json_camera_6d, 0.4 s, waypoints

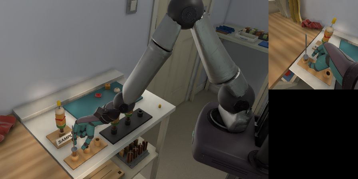R -202 200 840, -31 94 14, -86 -34 38, 13, tips 15 27 125, 15 67 126, 6 43 74, -10 40 66, -21 39 59. Camera 710, 9 -83 -55
{"arm": {"position": [-0.202, 0.200, 0.840], "rotation": [-0.401, 0.004, -0.916, -0.863, -0.339, 0.376], "gripper": 0.013, "thumb": [0.015, 0.027, 0.125], "index": [0.015, 0.067, 0.126], "middle": [0.006, 0.043, 0.074], "ring": [-0.010, 0.040, 0.066], "little": [-0.021, 0.039, 0.059]}}

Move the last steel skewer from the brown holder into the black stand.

{"arm": {"position": [-0.217, 0.222, 0.828], "rotation": [-0.398, -0.003, -0.917, -0.863, -0.339, 0.376], "gripper": 0.013, "thumb": [0.015, 0.027, 0.125], "index": [0.015, 0.067, 0.126], "middle": [0.006, 0.043, 0.074], "ring": [-0.010, 0.041, 0.066], "little": [-0.021, 0.039, 0.059]}}
